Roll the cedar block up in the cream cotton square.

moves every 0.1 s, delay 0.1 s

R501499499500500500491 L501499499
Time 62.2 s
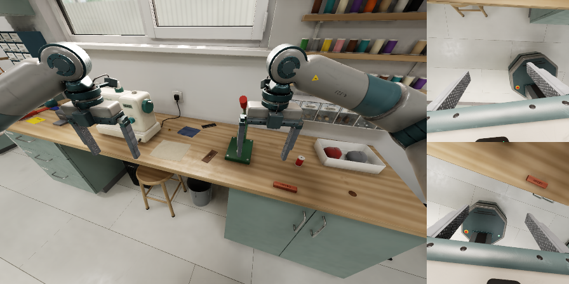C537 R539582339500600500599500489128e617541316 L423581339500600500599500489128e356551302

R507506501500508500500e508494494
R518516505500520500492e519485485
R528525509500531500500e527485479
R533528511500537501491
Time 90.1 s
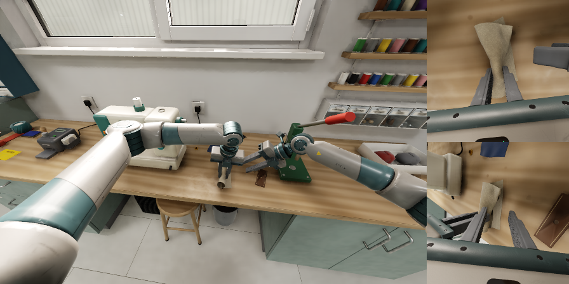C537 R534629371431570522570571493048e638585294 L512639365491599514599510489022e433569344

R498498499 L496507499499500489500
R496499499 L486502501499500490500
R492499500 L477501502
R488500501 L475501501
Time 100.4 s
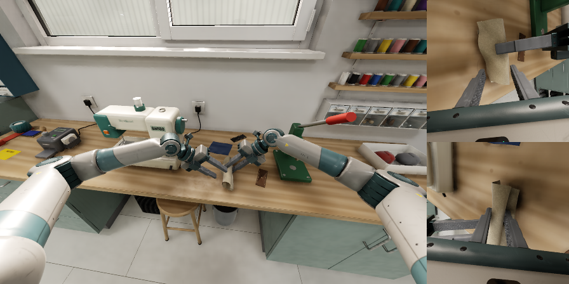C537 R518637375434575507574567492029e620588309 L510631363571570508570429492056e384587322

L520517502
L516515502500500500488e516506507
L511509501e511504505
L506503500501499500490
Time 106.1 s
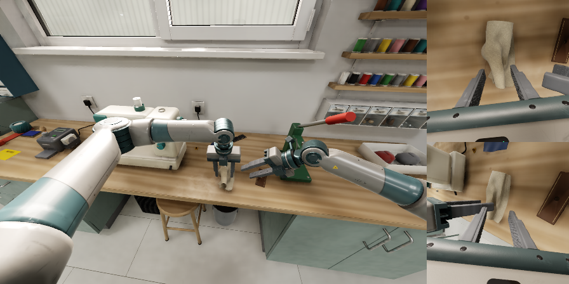C537 R536625359433569530570571493048e646584285 L512633363509599513599493489062e424566343

L463451476498500481500
L461459476498500484500
L466469480498500489500
L478482487498500494500
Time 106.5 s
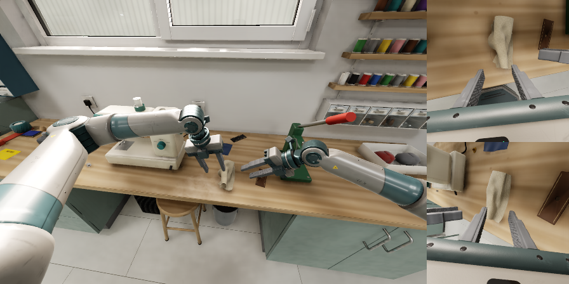C537 R536625359434569530570571493048e646585285 L501617356529595512596472490061e401562337

L490492493499500498505
hold
L499499499
hold
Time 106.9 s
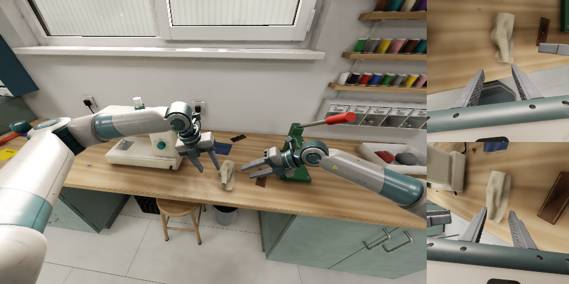C537 R536625359434569530570571493048e646585285 L497614354532594511595469490061e393561333

L499499499500500500505
hold
L500499499500500500497
hold
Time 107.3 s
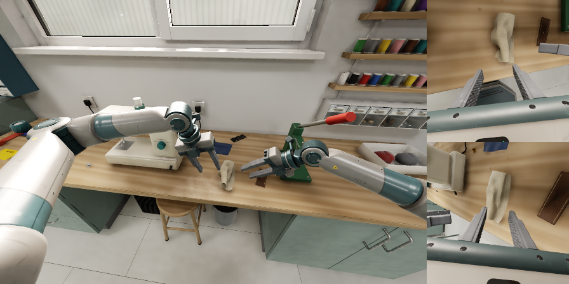C537 R536625359434569530570571493048e646585285 L497614354532594511595469490063e393561333

hold
hold
L507510502512498503507
L514519504525496505514
L521526505534495507500
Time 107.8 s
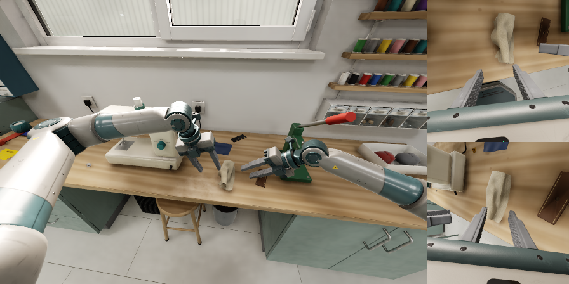C537 R536625359434569530570571493048e646585285 L499616355530594518595472489078e396562335

L524525506537495508507
L524524505538495508500
L524522504537494507505
R499499499 L522519503534495506500e568533510
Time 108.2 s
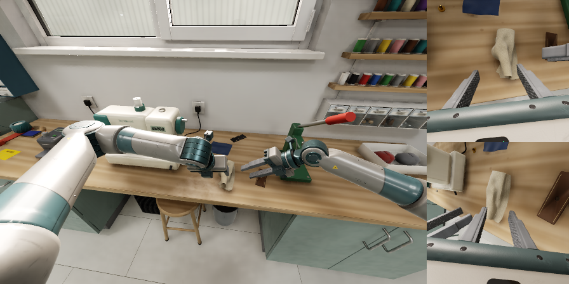C537 R536625359434569530570571493048e646585285 L505624357520583552598486486084e409567340

L519515502530495505500e562529506
L514511501524496505500
L509507499517497503500
L504503499510499502500
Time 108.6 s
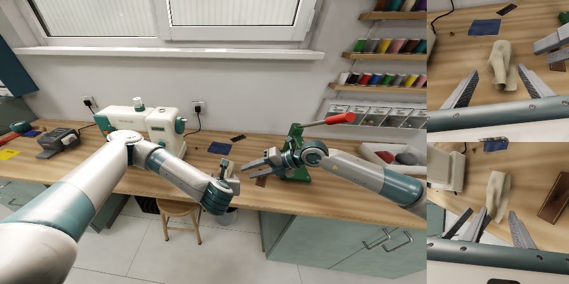C537 R536625359434569530570571493048e646585285 L512630358511560579599497489089e430578343

L501501499504500501505
hold
L499500499500500500497
hold
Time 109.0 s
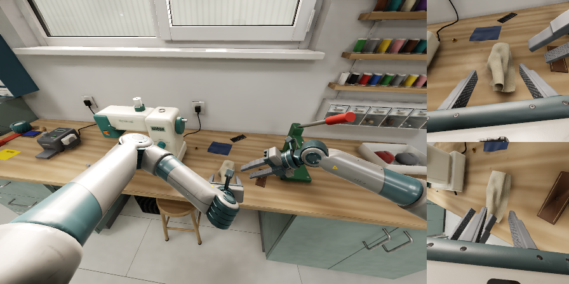C537 R536625359434569530570571493048e646585285 L513631358509553584599500489094e436580342

hold
hold
L499500502493500501493
L500501506485500502480
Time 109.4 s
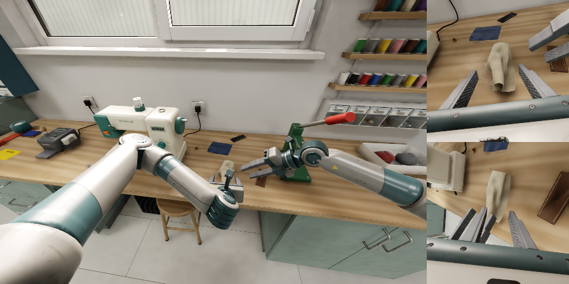C537 R536625359434569530570571493048e646585285 L513632358509553584599500489084e436580342

L500503510476500503500e480482502
L500504511469500503488e479477502
L500503510465500503500
L501501509464500503488
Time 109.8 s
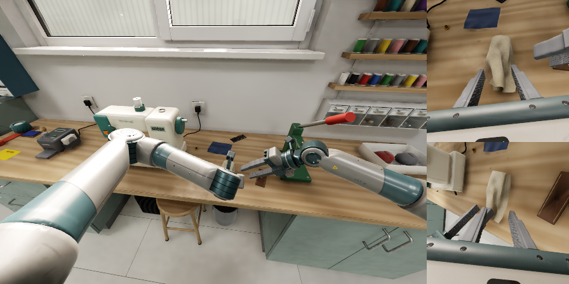C537 R536625359434569530570571493048e646585285 L514633361506575566599501490060e430575343

L501500508465500503500
L501499507466500503494
L501499506471500502500
R500499499 L501500504478500501500
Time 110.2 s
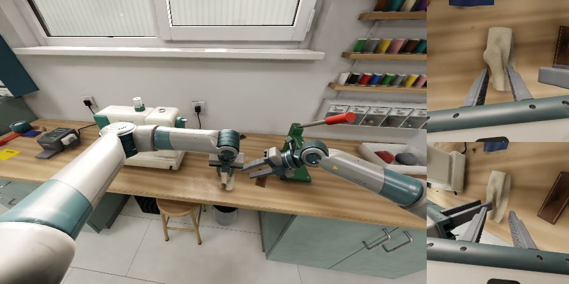C537 R536625359434569530570571493048e646585285 L514634365502597525599501490042e428569344

R502500497502501499500 L500509502487500501500
R504502494503503498503 L499519500
R507504491505505498500 L498524499
R510505489507507497500 L498523499500500500503e500512498
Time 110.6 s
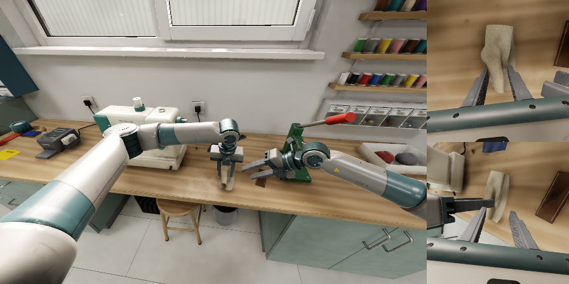C537 R537626358435569532571570493051e647585284 L514638366501599514599500490042e429571343

R512506488508508497500 L499515500
R513507487509508497504 L499507499500500499476
R512507488508508497500 L499502499
R510506490507507497500 L499499499
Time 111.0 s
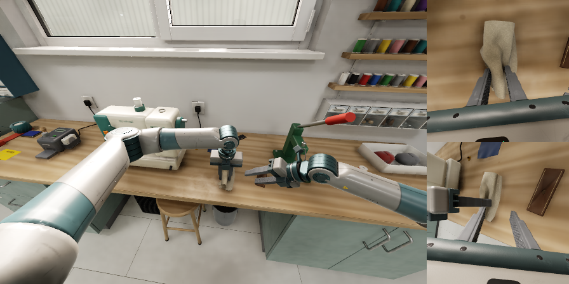C537 R542628354441567544572569493055e650586277 L514643366501599514599500490022e429574343

R507503492506505498500 L500496499
R505502494504504498500 L501492499
R503501496 L506486499500500500496
L510482498
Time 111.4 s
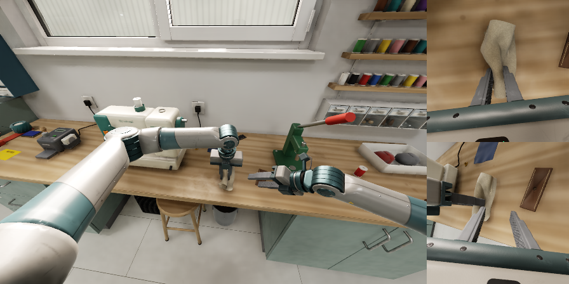C537 R545630352446566553574567492055e653589271 L515641366502599514599500490022e430573343

L515481497
L519482497
L521486496
L520490496
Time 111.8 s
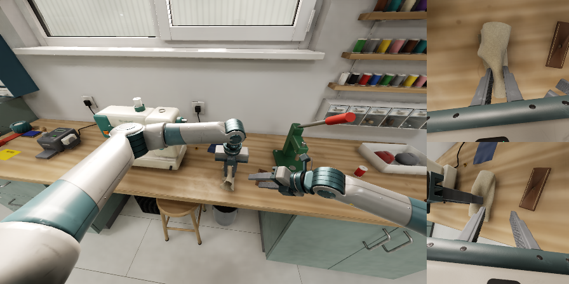C537 R545630352446566553574567492055e653589271 L520636365502599514599500490022e434571344

R499499499 L516494497
L512496498
hold
hold
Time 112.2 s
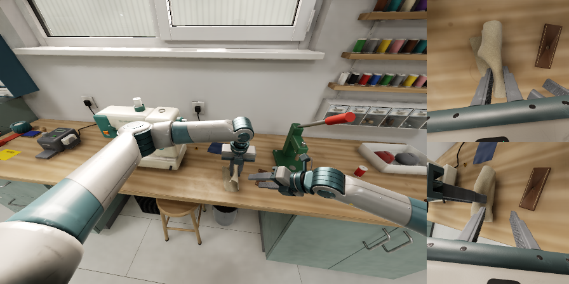C537 R545630352446566553574567492055e652589271 L526634365501599513599500490022e440570345

hold
hold
hold
L499498499499500490500
L499496499498500480500
